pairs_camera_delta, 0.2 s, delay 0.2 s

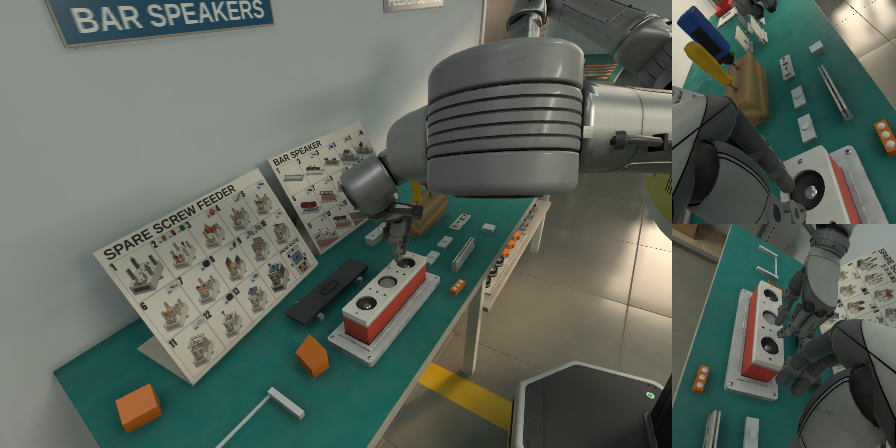R 313 -95 828, 11 87 49, -87 32 -38, 70, tips 11 7 134, 26 94 135, 7 94 135, -11 44 72. L 140 61 770, 12 87 49, -46 48 -75, 3, tips 16 -37 135, 17 -66 137, 7 -47 80, -11 -43 71. Base. Camera 565, -11 -87 -49

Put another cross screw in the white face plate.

R: position x=+0 y=+0 z=+1 rotation rx=-0.1 ry=+0.0 rz=+0.0 grip=+1 thumb thumb_x=+0 thumb_y=+0 thumb_z=+0 index index_x=+0 index_y=+0 index_z=+0 middle middle_x=+0 middle_y=+0 middle_z=+0 ring ring_x=+0 ring_y=+0 ring_z=-1 | L: position x=-7 y=-41 z=+81 rotation rx=+0.0 ry=-0.1 rz=+0.1 grip=+3 thumb thumb_x=+0 thumb_y=+3 thumb_z=+0 index index_x=+0 index_y=-2 index_z=-1 middle middle_x=+0 middle_y=+0 middle_z=+0 ring ring_x=+0 ring_y=+0 ring_z=+0 | base forward=+0 left=+0 turn_left=+0.0
